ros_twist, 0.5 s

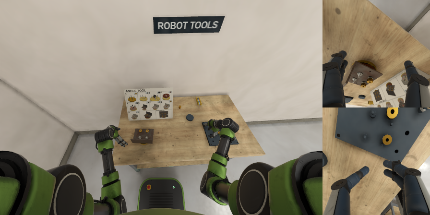R 486 -375 85, 0 1 -100, -85 -53 -1, 32, tips 0 -25 145, 12 24 146, -12 24 146. L 447 305 97, 13 -22 -97, 86 50 0, 126, tips 0 75 145, 12 -74 147, -12 -74 147. Base. Head 0 52. Camera 108 0 887, 62 0 -78, 0 -100 0

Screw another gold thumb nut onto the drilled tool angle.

right_twist: {linear: {x: 0.006, y: -0.083, z: -0.041}, angular: {x: 0.00, y: 0.00, z: 0.00}}
right_gripper: {position: 0.032}
right_thumb: {thumb_x: 0.000, thumb_y: 0.000, thumb_z: 0.000}
right_index: {index_x: 0.000, index_y: 0.000, index_z: 0.000}
right_middle: {middle_x: 0.000, middle_y: 0.000, middle_z: 0.000}
left_twist: {linear: {x: 0.000, y: -0.001, z: 0.000}, angular: {x: 0.00, y: 0.00, z: 0.00}}
left_gripper: {position: 0.126}
left_thumb: {thumb_x: 0.000, thumb_y: 0.000, thumb_z: 0.000}
left_index: {index_x: 0.000, index_y: 0.000, index_z: 0.000}
left_middle: {middle_x: 0.000, middle_y: 0.000, middle_z: 0.000}
cmd_vel: {linear: {x: 0.000, y: 0.000}, angular: {z: 0.000}}
head: {pan: 0.00, tilt: 0.00}
